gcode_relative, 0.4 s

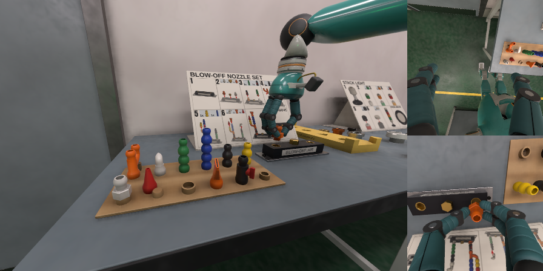R 486 -327 76, 0 5 -100, 3 100 5, 18, tips 0 -17 144, 12 16 146, -12 19 147. L 464 245 338, 0 0 -100, 0 -100 0, 126, tips 0 75 145, 12 -74 147, -12 -74 147. Base. Head -16 15. Camera 189 -25 161, 93 -26 -26, -27 -96 0

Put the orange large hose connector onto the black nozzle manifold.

T1 G91 G1 X-0.2 Y0.7 Z-3.8 A-0.1 B-0.2 C0.0 S2.8
